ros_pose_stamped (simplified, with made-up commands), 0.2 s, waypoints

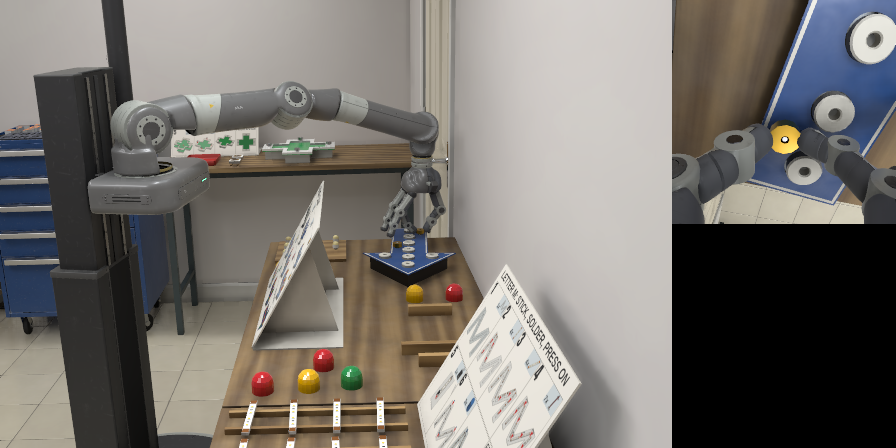R 670 456 69, -2 -1 -100, -91 -40 3, 18, tips 0 -21 175, 30 97 175, 0 21 177, -30 99 175. Base. Camera 873 -1678 700, -20 94 -28, 98 20 -3
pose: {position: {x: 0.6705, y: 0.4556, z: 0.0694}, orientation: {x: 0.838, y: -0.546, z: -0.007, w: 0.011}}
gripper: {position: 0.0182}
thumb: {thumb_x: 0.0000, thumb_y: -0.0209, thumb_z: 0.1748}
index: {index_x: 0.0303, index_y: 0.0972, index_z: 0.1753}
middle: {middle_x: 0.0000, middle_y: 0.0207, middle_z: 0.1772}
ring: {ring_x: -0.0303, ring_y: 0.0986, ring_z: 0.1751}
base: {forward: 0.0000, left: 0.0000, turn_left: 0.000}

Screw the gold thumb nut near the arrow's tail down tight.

pose: {position: {x: 0.6694, y: 0.4551, z: 0.0690}, orientation: {x: 0.835, y: -0.549, z: -0.007, w: 0.013}}
gripper: {position: 0.0035}
thumb: {thumb_x: 0.0000, thumb_y: -0.0159, thumb_z: 0.1728}
index: {index_x: 0.0303, index_y: 0.0953, index_z: 0.1764}
middle: {middle_x: 0.0000, middle_y: 0.0122, middle_z: 0.1742}
ring: {ring_x: -0.0303, ring_y: 0.0973, ring_z: 0.1752}
base: {forward: -0.0001, left: 0.0000, turn_left: 0.000}
